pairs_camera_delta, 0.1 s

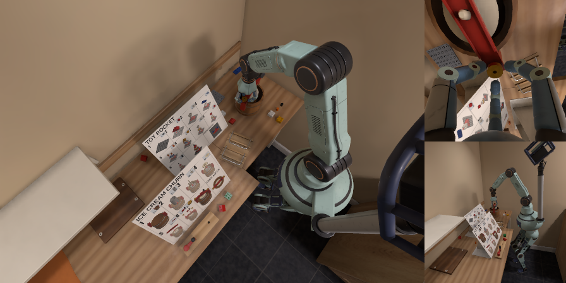R 168 -225 1041, 4 38 93, 9 92 -38, 35, tips 0 -25 146, 22 13 147, -22 13 147. Base. Camera 1861, -4 -37 -93

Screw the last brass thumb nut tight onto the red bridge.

position x=+0 y=+2 z=+5 rotation rx=-0.2 ry=-3.1 rz=-7.2 grip=-10 thumb thumb_x=+0 thumb_y=+5 thumb_z=+0 index index_x=-5 index_y=-3 index_z=+0 middle middle_x=+5 middle_y=-3 middle_z=+0 | base forward=+0 left=+0 turn_left=+0.0
